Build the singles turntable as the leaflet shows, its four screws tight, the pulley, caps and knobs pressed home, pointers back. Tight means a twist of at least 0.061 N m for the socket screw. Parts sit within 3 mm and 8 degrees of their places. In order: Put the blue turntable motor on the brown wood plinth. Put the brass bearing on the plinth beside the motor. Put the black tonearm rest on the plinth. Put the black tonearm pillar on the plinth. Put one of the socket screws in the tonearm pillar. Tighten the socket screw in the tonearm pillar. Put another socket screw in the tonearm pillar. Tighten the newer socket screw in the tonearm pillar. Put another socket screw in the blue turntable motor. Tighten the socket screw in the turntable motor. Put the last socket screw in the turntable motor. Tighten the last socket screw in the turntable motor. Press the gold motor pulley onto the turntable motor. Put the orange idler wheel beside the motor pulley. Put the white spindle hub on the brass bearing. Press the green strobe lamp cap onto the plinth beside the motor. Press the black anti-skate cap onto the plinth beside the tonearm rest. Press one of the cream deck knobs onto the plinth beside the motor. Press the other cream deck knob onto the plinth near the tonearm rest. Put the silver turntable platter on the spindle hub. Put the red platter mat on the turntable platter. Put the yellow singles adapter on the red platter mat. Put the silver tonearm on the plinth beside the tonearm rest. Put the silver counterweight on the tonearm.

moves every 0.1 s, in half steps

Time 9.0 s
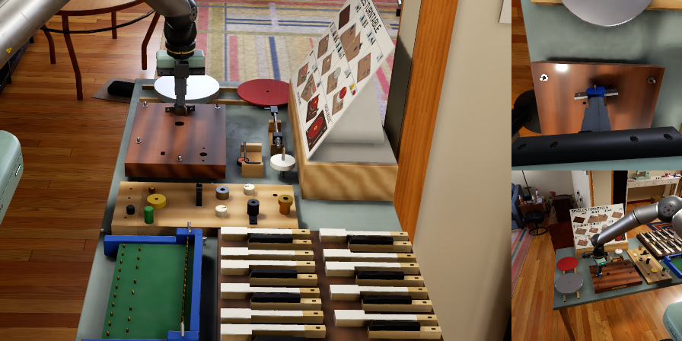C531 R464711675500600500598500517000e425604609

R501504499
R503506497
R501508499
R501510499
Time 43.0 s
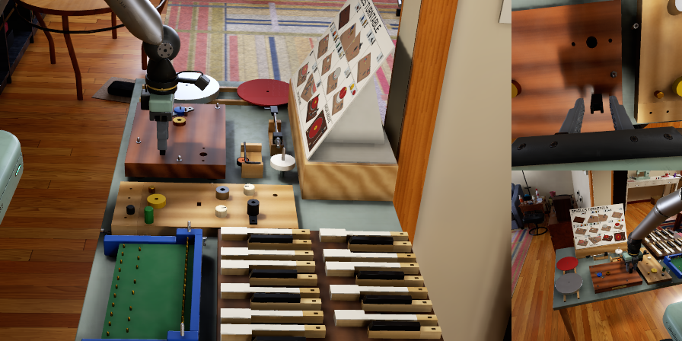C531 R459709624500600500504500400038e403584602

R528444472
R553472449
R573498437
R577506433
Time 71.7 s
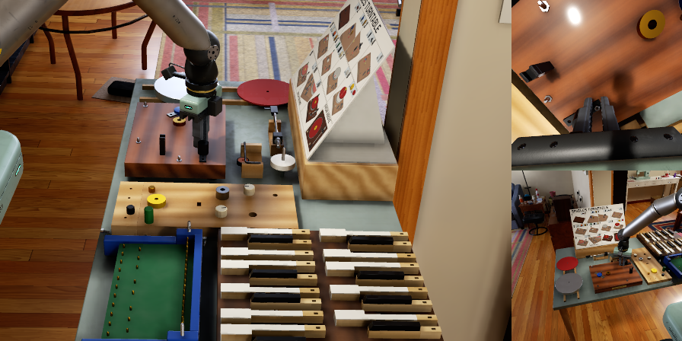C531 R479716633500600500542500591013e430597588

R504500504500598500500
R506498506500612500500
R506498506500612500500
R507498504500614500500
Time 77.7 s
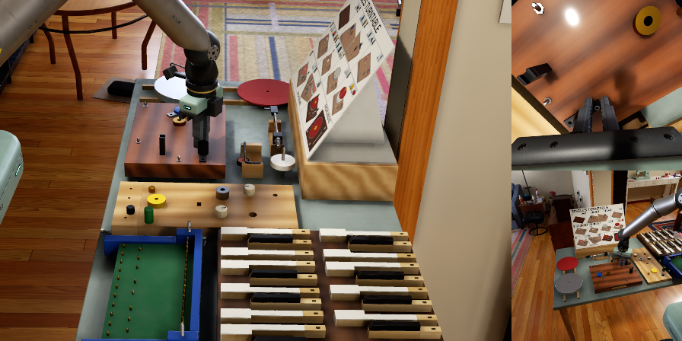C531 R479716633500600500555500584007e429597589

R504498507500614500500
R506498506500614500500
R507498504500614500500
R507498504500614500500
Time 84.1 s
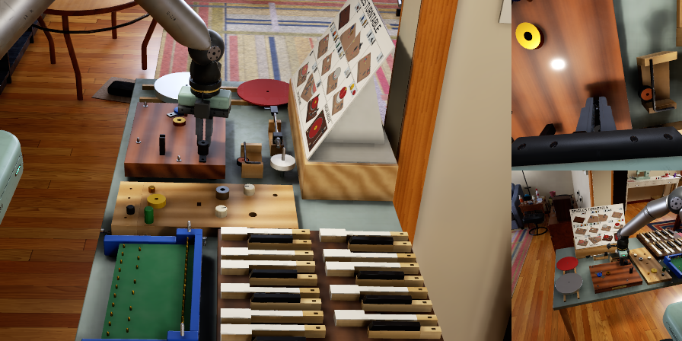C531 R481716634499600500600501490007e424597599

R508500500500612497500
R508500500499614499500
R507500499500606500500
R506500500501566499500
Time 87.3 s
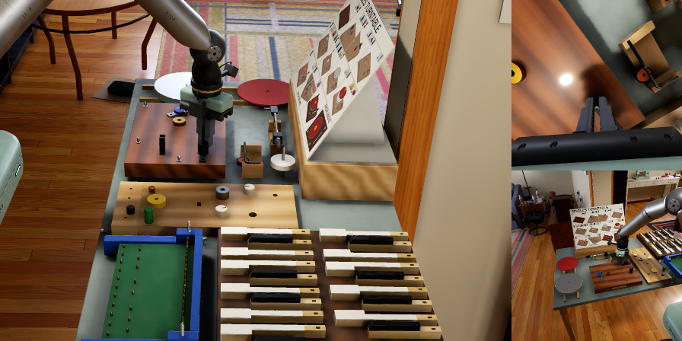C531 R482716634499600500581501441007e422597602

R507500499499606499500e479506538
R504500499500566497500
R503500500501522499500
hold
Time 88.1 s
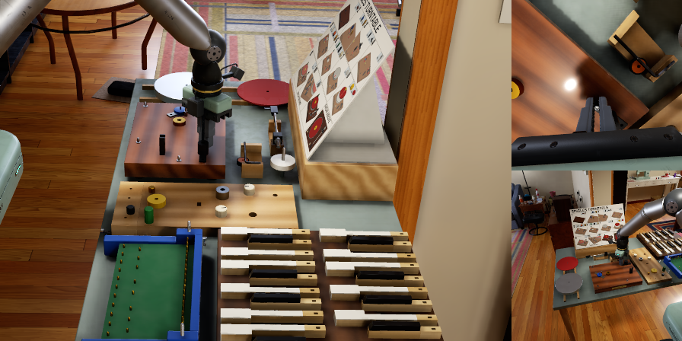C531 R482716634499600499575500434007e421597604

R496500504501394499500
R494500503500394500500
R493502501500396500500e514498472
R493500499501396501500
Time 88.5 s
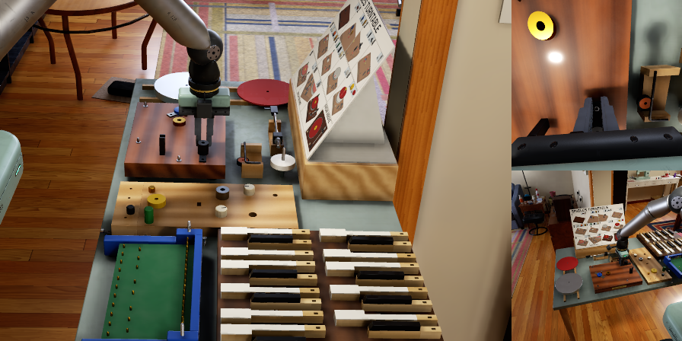C531 R481716634500600500598500518012e425597598

R494500497501396501500
R496500496500398500500
R494500497500404500500
R497498497500440500500
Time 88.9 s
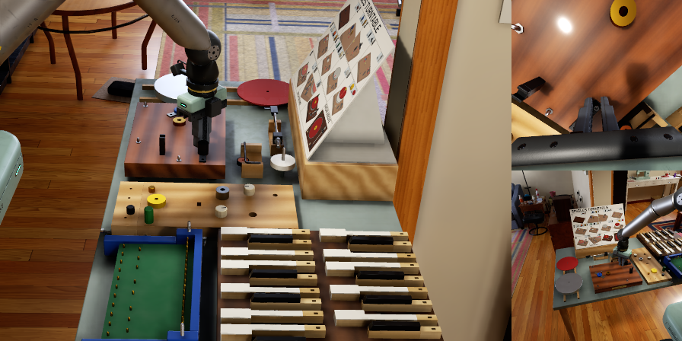C531 R480716634500600500562500579012e428597590

R499500499500480500500
R499500501
hold
R500500500500510500488
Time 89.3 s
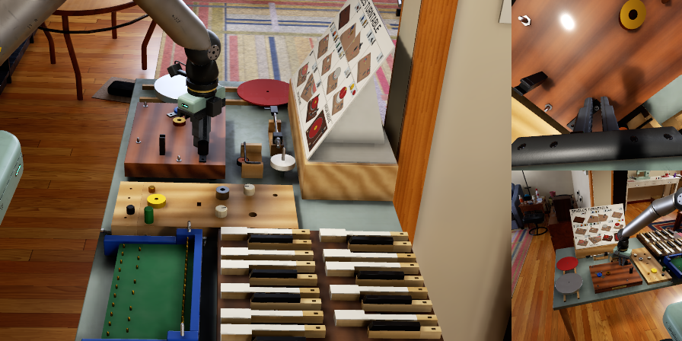C531 R479716634500600500560500580010e429597589

R503500503500550500500e489498523
R506500506500594500500
R507502504501612499500
R507500504501618499500
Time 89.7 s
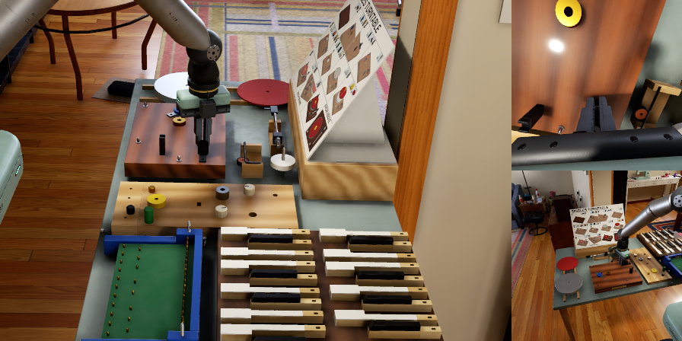C531 R480716634500600500597500524007e426596595

R509500503500618500500
R507502501500616500500
R507500499500616500500
R507500499500608500500e479506538
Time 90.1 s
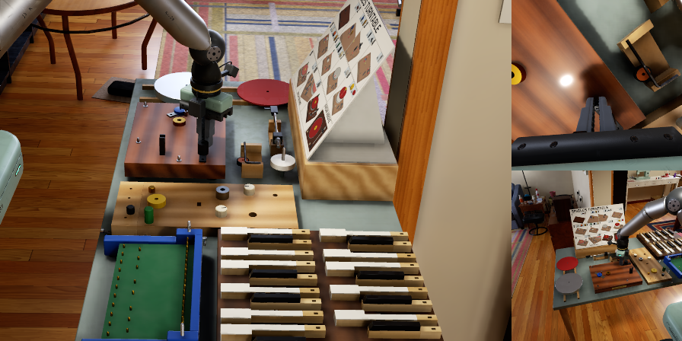C531 R482716634500600500586500448007e422597602

R504500499500566500500
R501500501499522499500
hold
hold
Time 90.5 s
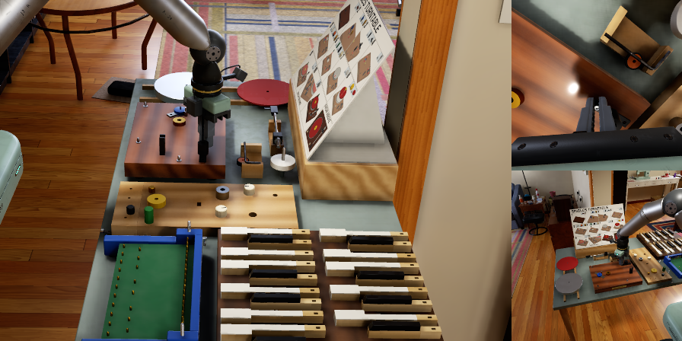C531 R482716633500600499566500425007e420598606

R499500504500450500514
R496500504500400500506
R493500501501384501500
R493500501501382501500
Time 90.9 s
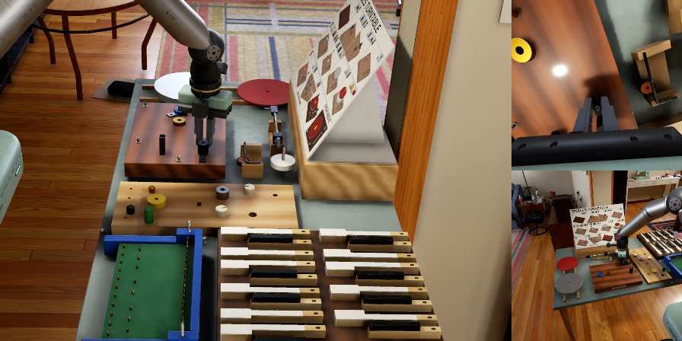C531 R481716634500600500599500486013e423597601

R494500500500382500500
R493500499500384500500
R493500496500384500500
R494500494500392500500
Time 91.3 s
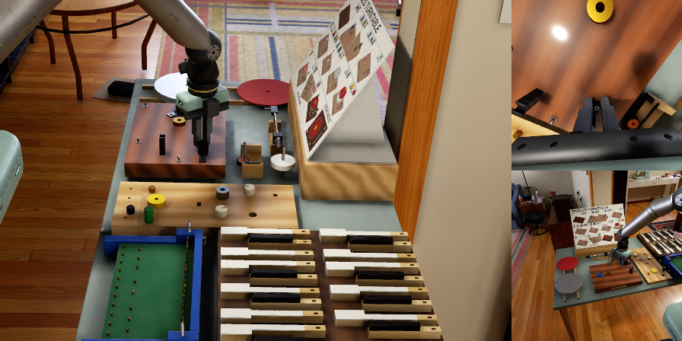C531 R480716634500600499574500568013e427596592

R497500497500434500500
R499500499501476501500
hold
hold
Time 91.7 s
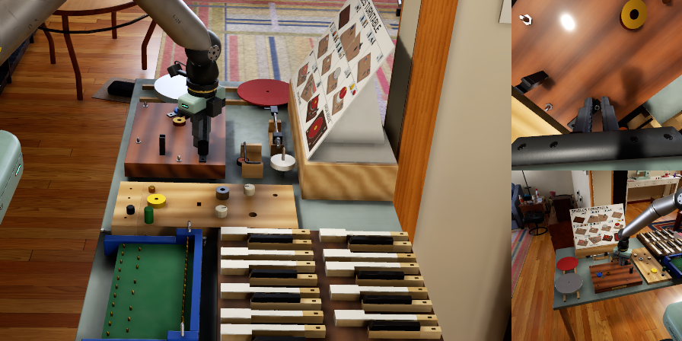C531 R479716633500600500559500581013e429597589

R503500503500552500487e486498526
R504500504500600500500
R506500506499616499500
R506500506499616499500
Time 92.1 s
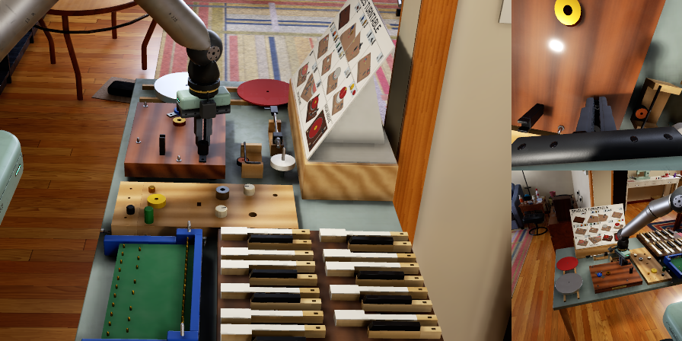C531 R480716634500600499597500523007e426596595

R506500503500616500500
R507500501501618499500
R506500500500618500500
R507498499500608500500
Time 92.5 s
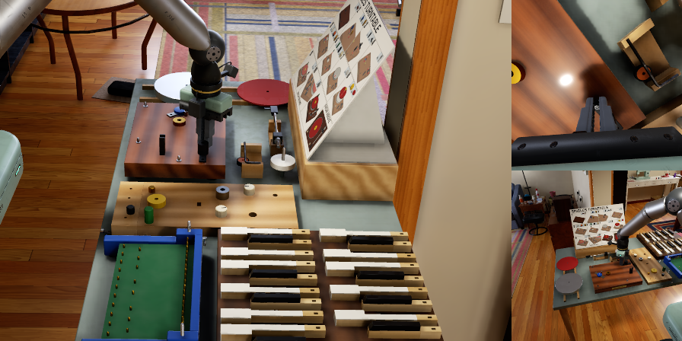C531 R482716633499600500580500440007e422597603

R504498499500568500500
hold
hold
hold
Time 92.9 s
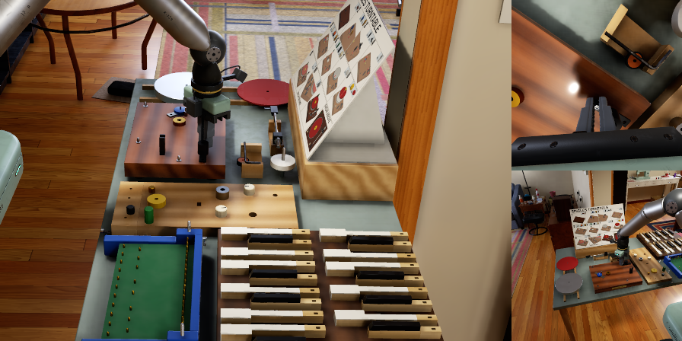C531 R482716633499600500566500425007e421597605

R500498503501450499514
R497498506501400499505e511494477
R494500503500384500500
R492502503500384500500
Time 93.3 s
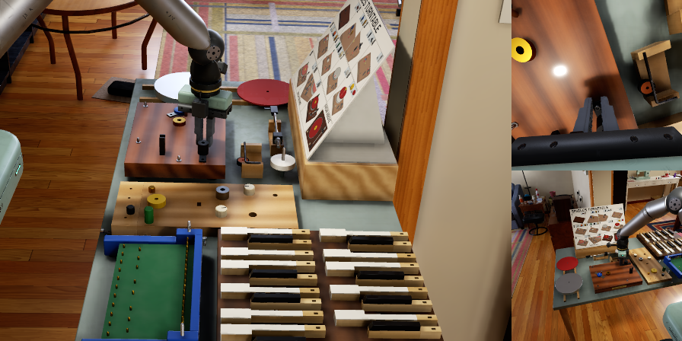C531 R481716634500600500599500485012e423597601

R493500499500384500500
R493500499500382500500
R494500497500382500500
R496500496500392500500
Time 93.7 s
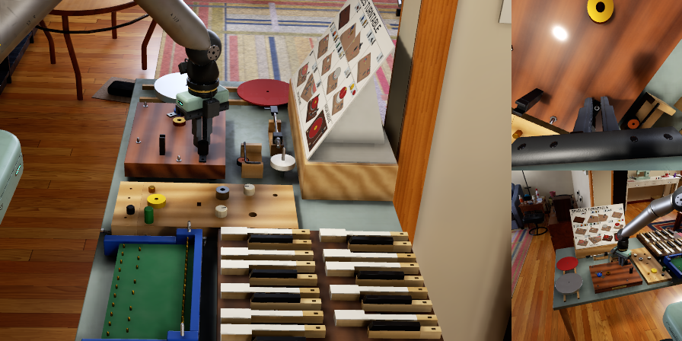C531 R480716634500600500574500568012e427596593

R497500497500434500500
R500500500500478500500
hold
hold
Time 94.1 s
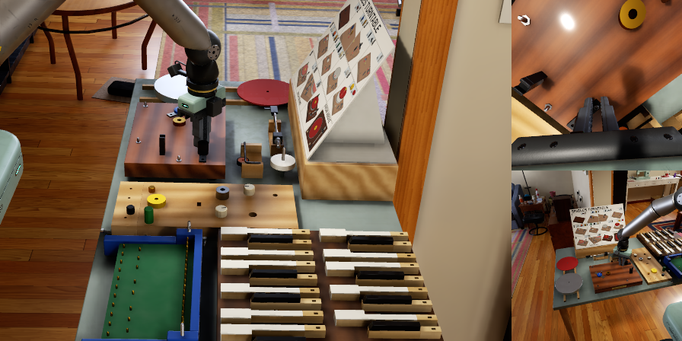C531 R480716634500600500559500581012e429596590

R501500501500550500488
R503500503500598500500
R506500506501616499500e478498540
R507500504501618499500e478500543
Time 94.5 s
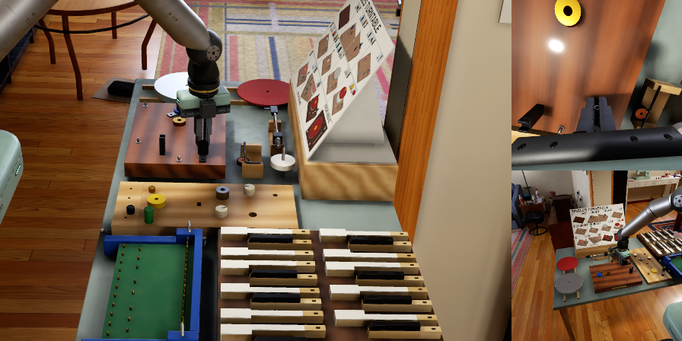C531 R480716634500600500597500523007e426596595

R506500503500616500500e479504538
R507500501500616500500
R506500500500616500500
R507498499500608500500
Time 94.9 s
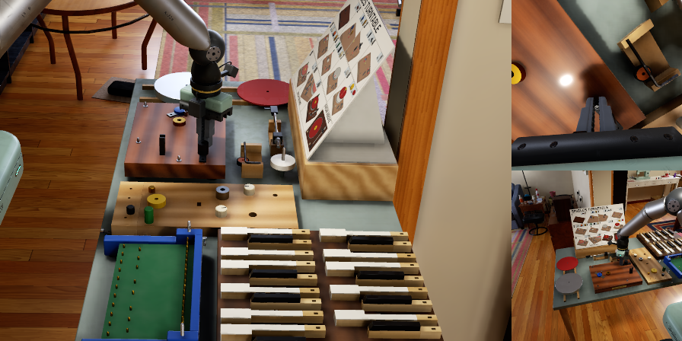C531 R482716634500600500586500448007e422597603

R504498499500568500500
hold
hold
hold
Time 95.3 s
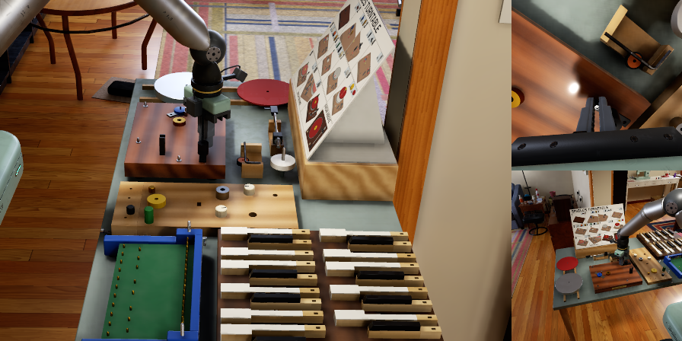C531 R482716633499600500566500425007e420598605

R499498504500450500515
R496500504500400500506
R494500500501382499500
R493500499501382499500e515494467
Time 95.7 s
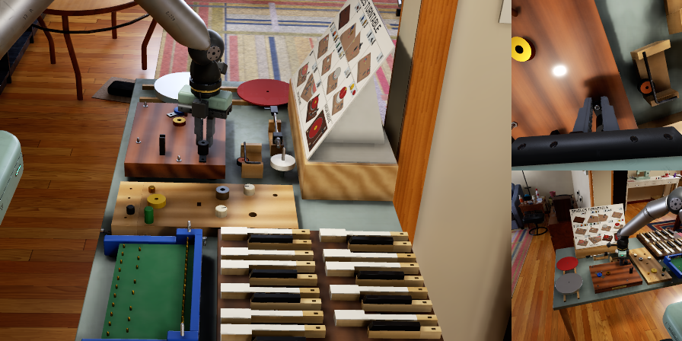C531 R481716634500600500599500486013e423597600

R492500500500382500500
R494500500500392500500
R497500497500434500500
R499500499500476500500
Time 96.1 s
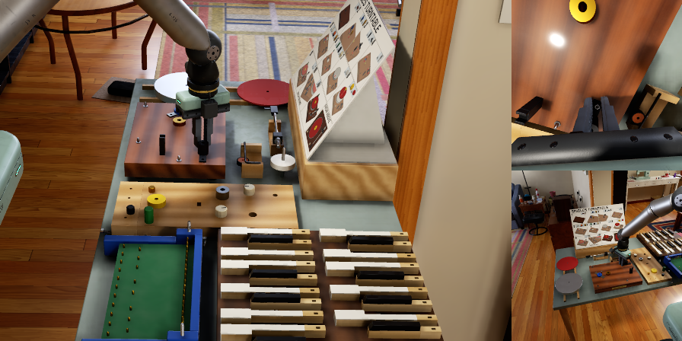C531 R480716634500600500588500548013e426596594

hold
hold
R504500501500552500487
R506500503500600500500
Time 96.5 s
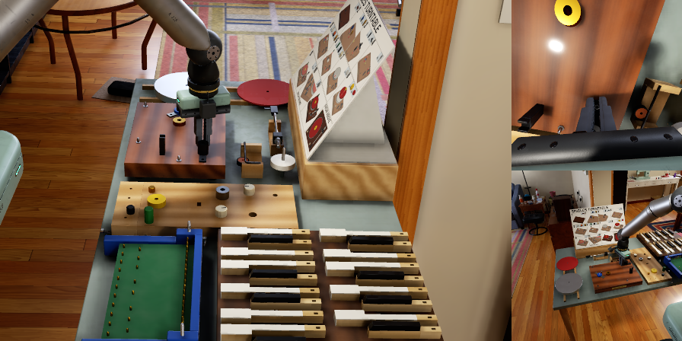C531 R480716634500600500597500524007e426596595

R506500503500616500500
R506500500500618500500
R507502499500618500500e479506541
R507502499500610500500
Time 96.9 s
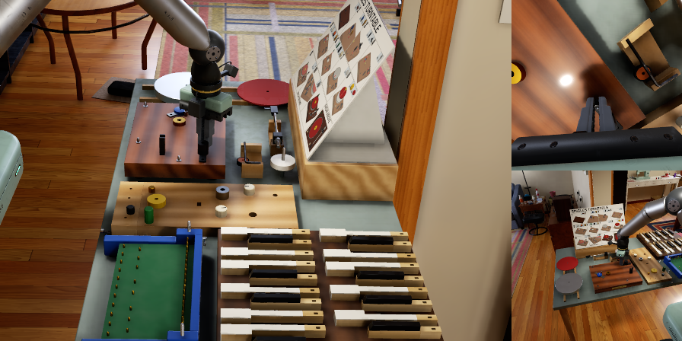C531 R482716633500600500580500440006e422597603

R504502499500566500500
R503502500500522500500
hold
hold
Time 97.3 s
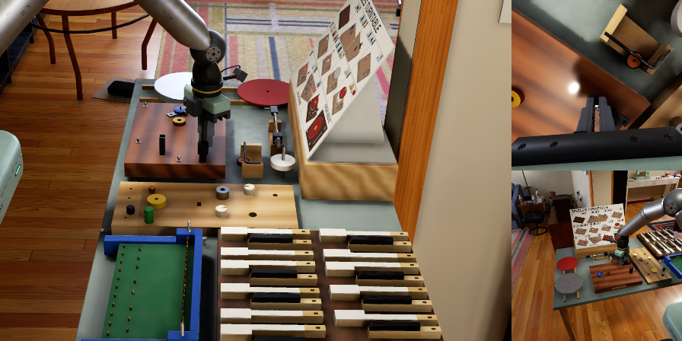C531 R482716633499600500566500425006e420598606

R501502501501498499514
R501502501501498499506
hold
hold
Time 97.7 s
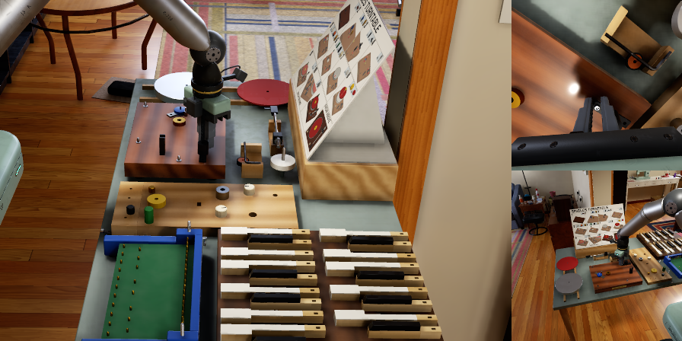C531 R482716634500600500567500425012e420598605

R499498499499494499500
R499498499499464499500
R496500499500430500500
R494500497500416500500
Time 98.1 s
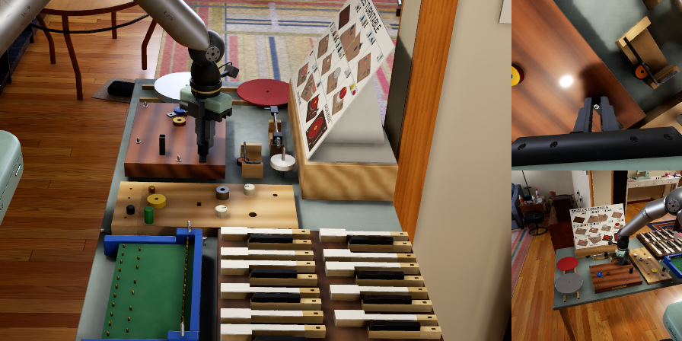C531 R482716633500600500584500446012e421597603

R494500500500412500500
R497500503500412500500
R499500501500420500500
R499500501500450500500
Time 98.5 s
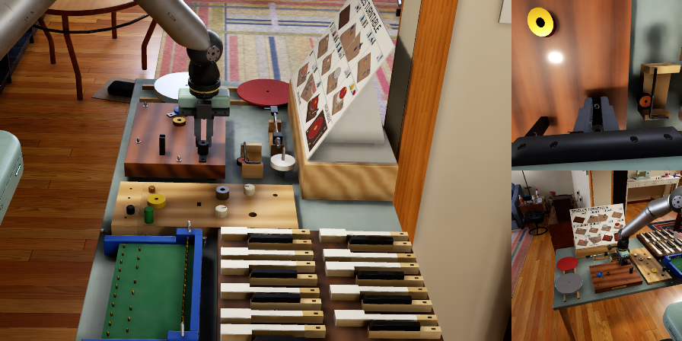C531 R481716633500600500600500508012e425596597

hold
hold
hold
R500500500500500500488
hold
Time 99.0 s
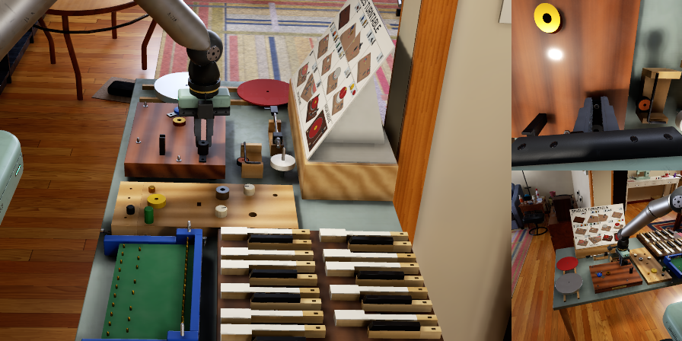C531 R481716634500600500599500515007e425596596

hold
hold
R501500499500512500500
R503500500500534500500
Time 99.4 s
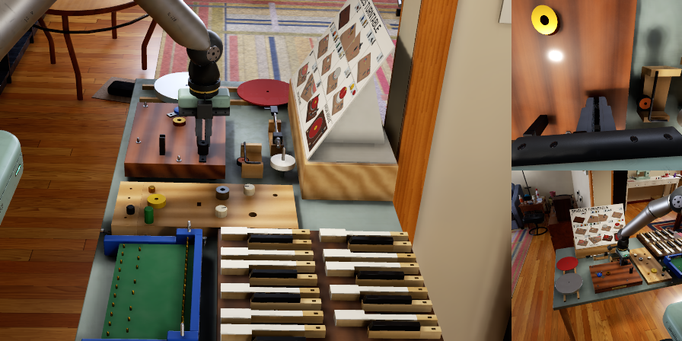C531 R481716634500600500600500508007e425596597

R503500500500550500500
R503500500500554500500
R503500500500552500500e487502521
R501500499500552500500
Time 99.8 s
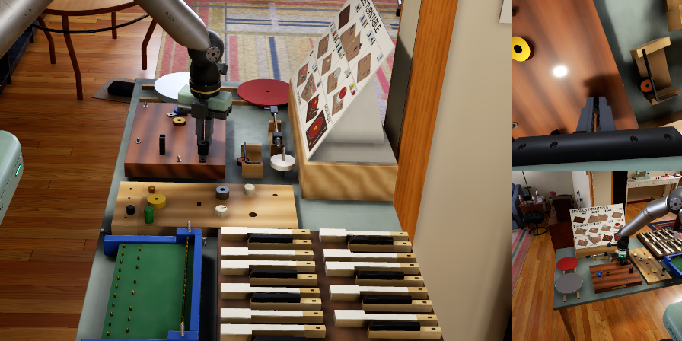C531 R481716633500600500595500469007e423597600

R501500499500542500500
R500500500500520500500
hold
hold
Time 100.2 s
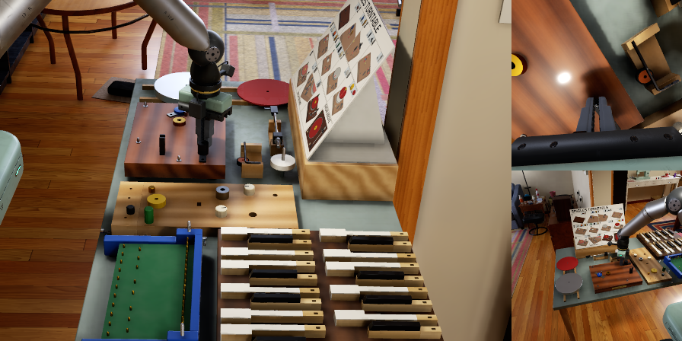C531 R481716633500600500590500456007e422597602

R500500500500500500515
R500500500500500500506
hold
hold
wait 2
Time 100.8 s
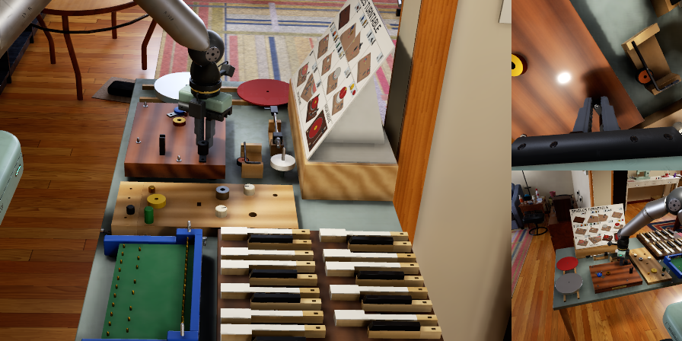C531 R481716633500600500590500456013e422597602

R497500500500466500500
R497500500500432500500
R497500500500422500500
R497500500500426500500
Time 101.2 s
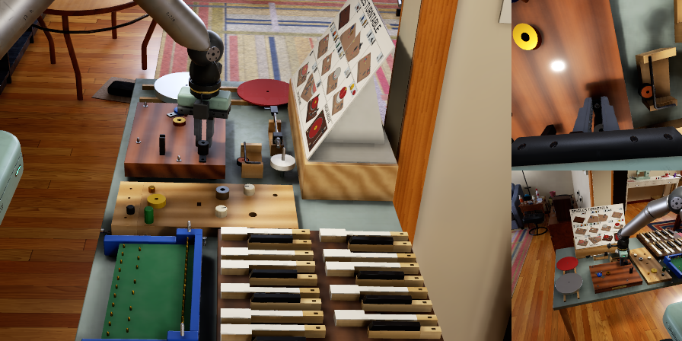C531 R481716633500600500600500495013e424596598

R497500500500454500500
R500500500500484500500
hold
hold
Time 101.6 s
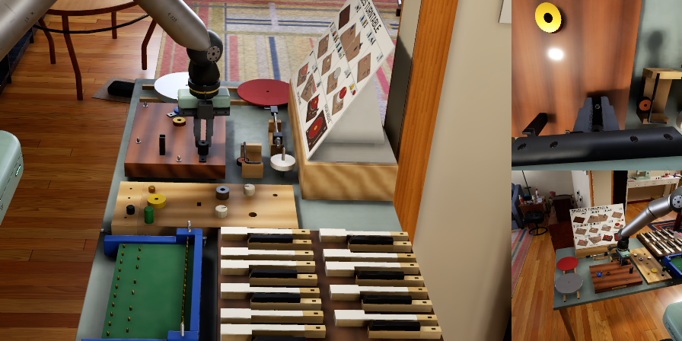C531 R481716633500600500599500516013e425596596

R500500500500502500487
hold
hold
hold
R500500500500502500500
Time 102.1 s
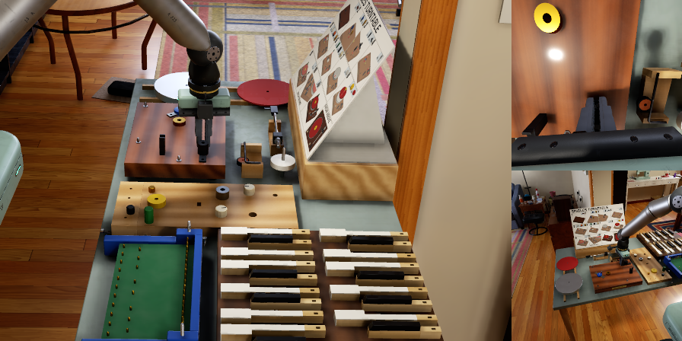C531 R481716633500600500599500515007e425596596

R500500500500522500500
R501500499500544500500
R501500499500552500500
R501500499500552500500
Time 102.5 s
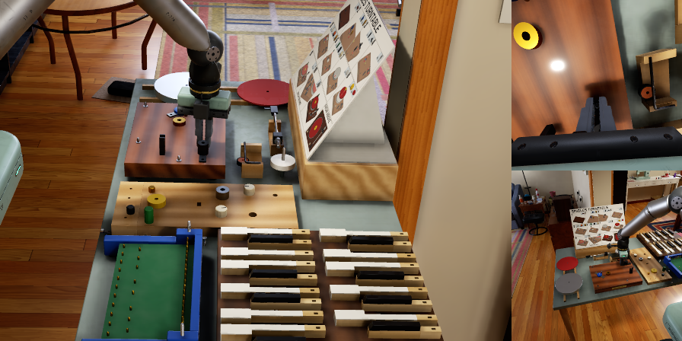C531 R481716633500600500599500484007e424596598

R500500500500554500500
R501500501500550500500
R500500500500530500500
R500500500
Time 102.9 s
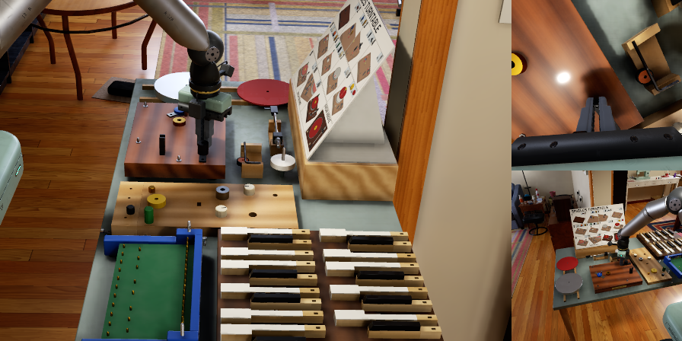C531 R481716633500600500590500456007e422597601

hold
hold
R500500500499500501515
R500500500499500501506
hold
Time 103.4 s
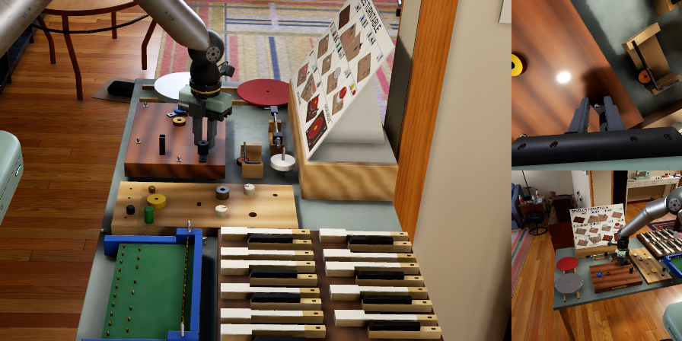C531 R481716633500600499590500456017e422597601

hold
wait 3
R500498500
R500482500e489490503
R497462500
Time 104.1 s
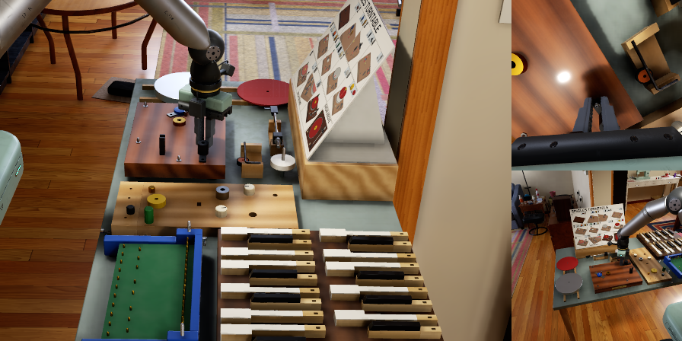C531 R481715633500600500590500456013e421596602

R490444496
R482438490
R477450489
R476470490
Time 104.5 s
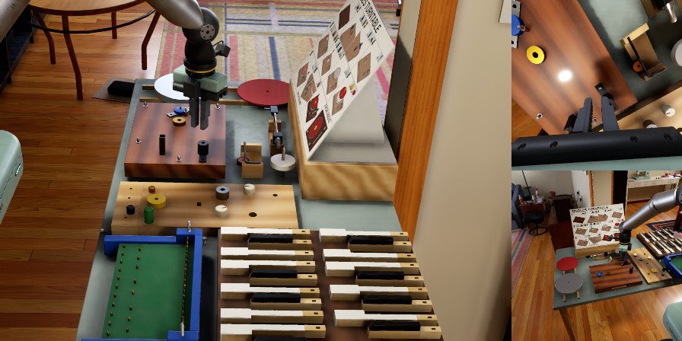C531 R479704632500600500590500456013e415589598

R483486494
R490494496
hold
R499500499
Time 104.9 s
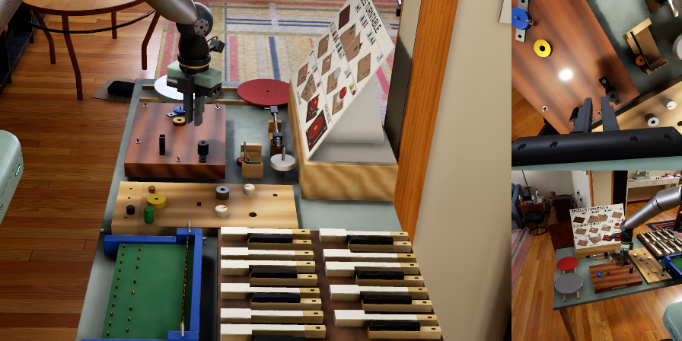C531 R475701631500600500590500456013e412586597

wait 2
B500499500
B500493500
B500483500
B500471500
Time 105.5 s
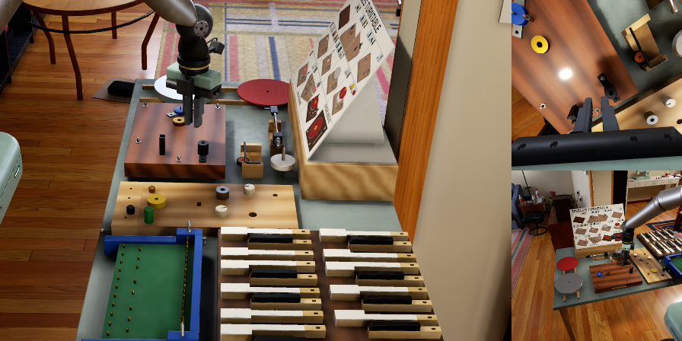C531 R475701627500600499590500456013e413586593

B500459500
B500449500
B500443500
B500439500
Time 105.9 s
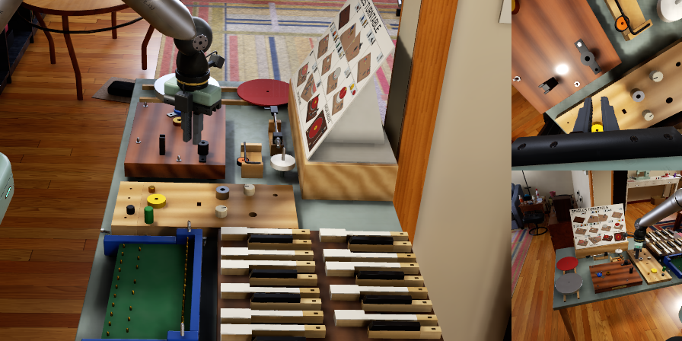C531 R476701606500600499590500456013e414586572

B500437500
B500437500
B500440500
B500446500
